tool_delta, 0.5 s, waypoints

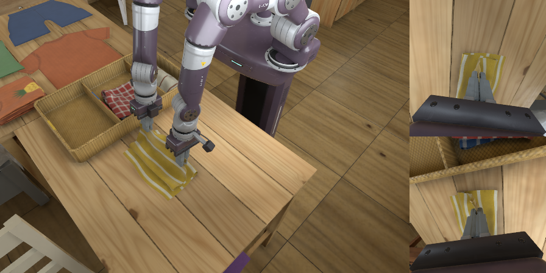R -203 743 614, -11 99 -12, 71 16 69, 3. L -78 747 477, -12 99 -12, -71 -17 -68, 6. Base. Camera 831, 0 79 61, 100 1 0

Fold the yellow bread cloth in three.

R500496495501501501499 L500503496499500500499 B500500500
